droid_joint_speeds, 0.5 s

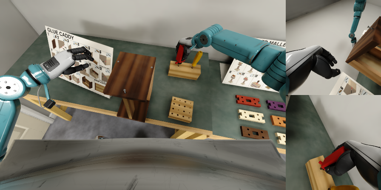R joints 69 31 -84 59 68 -38 13, 626 -217 958, 0 0 -100, 94 35 0, 38, tips 15 20 124, 21 72 125, 4 74 125. L joints -9 36 7 126 90 -39 -61, 422 207 1125, 63 -42 -65, -32 62 -72, 21, tips 15 -29 124, 21 -64 126, 4 -65 125. Torso joints 441. Base. Head 0 62. Camera 94 0 1478, 47 0 -88, 0 -100 0

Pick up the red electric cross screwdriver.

[0.00, -0.01, 0.00, -0.01, 0.01, 0.00, -0.01, 0.78, 0.007, 0.041, -0.015, -0.002, -0.024, -0.008, 0.000, -0.015, -0.005, 0.00, 0.00, 0.00, 0.00, 0.00, 0.00, 0.00, 0.78, 0.000, 0.000, 0.000, 0.000, 0.000, 0.000, 0.000, 0.000, 0.000, 0.000, 0.000, 0.000, 0.000, 0.00, 0.00]
